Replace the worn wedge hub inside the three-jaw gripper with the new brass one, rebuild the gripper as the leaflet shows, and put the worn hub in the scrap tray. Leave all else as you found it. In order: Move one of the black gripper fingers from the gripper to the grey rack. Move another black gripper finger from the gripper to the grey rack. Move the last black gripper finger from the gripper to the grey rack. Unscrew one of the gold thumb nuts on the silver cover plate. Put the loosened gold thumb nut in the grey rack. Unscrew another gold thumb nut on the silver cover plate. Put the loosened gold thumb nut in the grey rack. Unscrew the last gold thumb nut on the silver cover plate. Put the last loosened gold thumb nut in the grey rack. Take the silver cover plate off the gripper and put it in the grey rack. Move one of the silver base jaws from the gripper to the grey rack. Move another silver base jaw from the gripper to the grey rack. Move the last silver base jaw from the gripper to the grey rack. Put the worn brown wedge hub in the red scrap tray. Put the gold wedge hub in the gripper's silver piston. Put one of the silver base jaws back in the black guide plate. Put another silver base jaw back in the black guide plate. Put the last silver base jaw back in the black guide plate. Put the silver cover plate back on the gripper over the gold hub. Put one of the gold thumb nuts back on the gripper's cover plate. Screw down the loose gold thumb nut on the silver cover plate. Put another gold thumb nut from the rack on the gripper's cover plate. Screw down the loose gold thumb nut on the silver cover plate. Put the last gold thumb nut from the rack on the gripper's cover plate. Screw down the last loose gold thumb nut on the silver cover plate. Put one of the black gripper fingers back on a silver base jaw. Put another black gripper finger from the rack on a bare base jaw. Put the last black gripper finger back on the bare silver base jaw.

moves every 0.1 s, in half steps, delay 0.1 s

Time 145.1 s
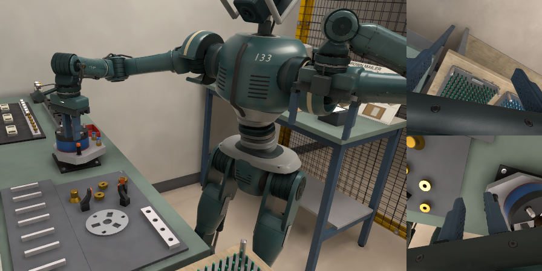C522 R405595476499600501415499553027e423559546 L566560414501600502578500437110e635531402

R441474584501542502500
R446490577500538500500
R455508564500532500500
R473532540500520500500
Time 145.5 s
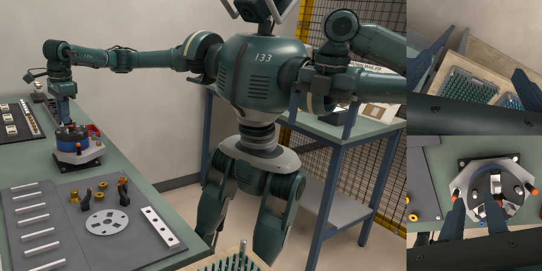C522 R393591494500600501436499577027e425554558 L566560414501600502578500437110e635531402

R491548518500510500500
R498546505
R498532501
R500518500
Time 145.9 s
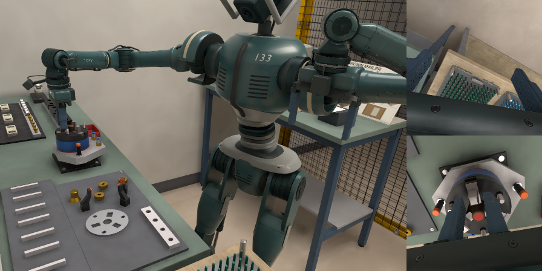C522 R390599500500600501445499583027e427554563 L566560414501600502578500437110e635531402

hold
hold
hold
R500500500500500500474
hold
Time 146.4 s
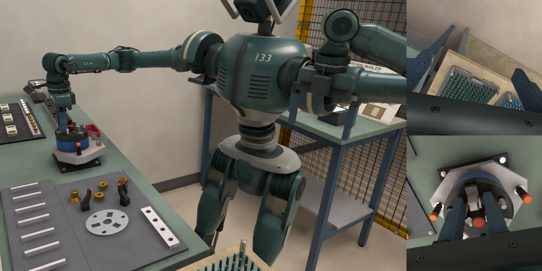C522 R390601500500600501445499583027e427555563 L566560414501600502578500437110e635531402

hold
hold
hold
hold
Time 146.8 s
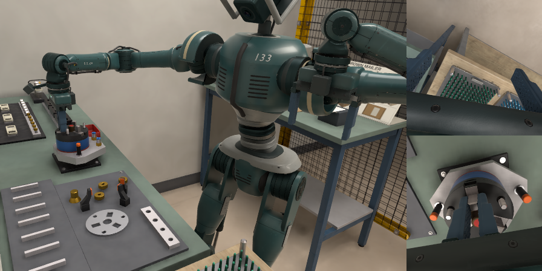C522 R390601500500600501445499583011e427555563 L566560414501600502578500437110e635531402

R499490498
R499476498
R497454499
R497432499
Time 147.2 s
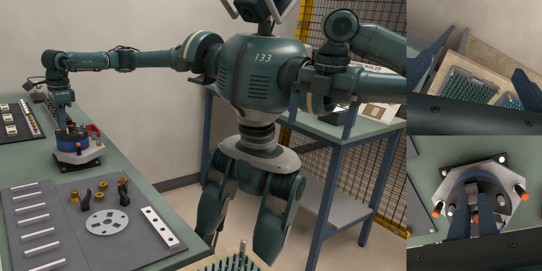C522 R390598500500600501445499583011e427554562 L566560414501600502578500437110e635531402

R503432492
R510452480
R518486458
R530522437
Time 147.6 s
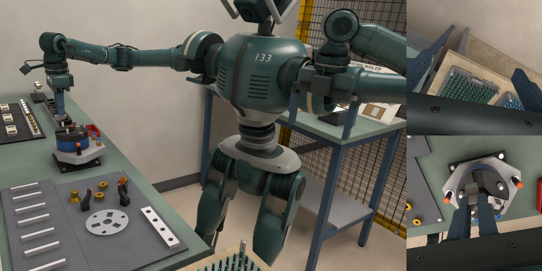C522 R391586496500600501445499583011e425553559 L566560414501600502578500437110e635531402

R539548424
R540560421
R539564419
R539568419500500500500
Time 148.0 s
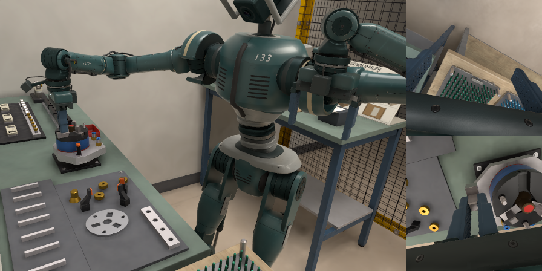C522 R399596480500600502445498583011e424558549 L566560414501600502578500437110e635531402

R536570423
R534574424
R529574435
R522574454
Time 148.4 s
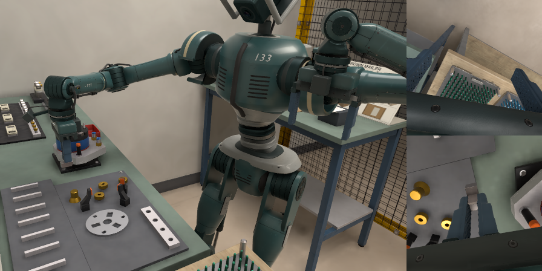C522 R407612463500600502445498583011e424566535 L566560414501600502578500437110e635531402

R516564472
R506544490
R500524500
R501508502
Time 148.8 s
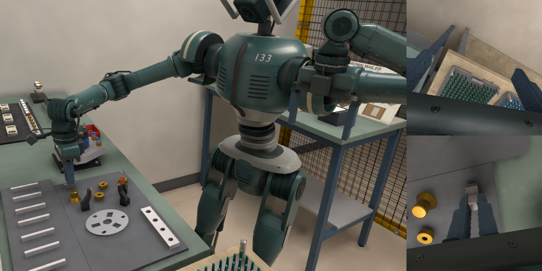C522 R409625458500600502445498583011e427572529 L566560414501600502578500437110e635531402

hold
hold
R500502500500498500515
hold
hold
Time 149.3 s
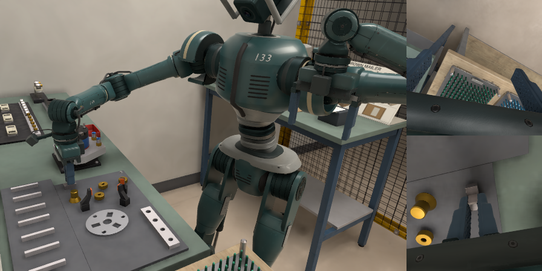C522 R409625458499600501444498583011e427572529 L566560414501600502578500437110e635531402

hold
R500496500
R500478500
R501458502
